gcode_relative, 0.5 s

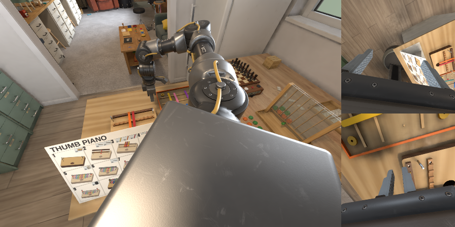R 418 -544 898, 0 0 -100, -61 79 0, 19. L 624 108 1250, 0 0 -100, 0 -100 0, 110. Head -66 52. Camera 81 -69 1472, 25 -56 -79, -91 -41 0

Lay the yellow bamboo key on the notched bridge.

T1 G91 G1 X-17.3 Y-28.3 Z-6.9 A0.1 B0.1 C-19.5 S23.0
